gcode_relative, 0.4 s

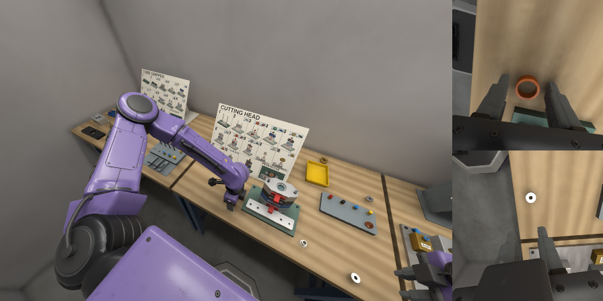R 336 -334 170, 0 0 -100, 99 11 0, 30. L 380 149 17, 0 0 -100, 100 9 0, 52. Base. Camera 119 39 651, 59 33 -73, 49 -87 0

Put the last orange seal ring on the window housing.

T2 G91 G1 X0.0 Y-0.2 Z6.1 A0.0 B0.0 C0.0 S20.8
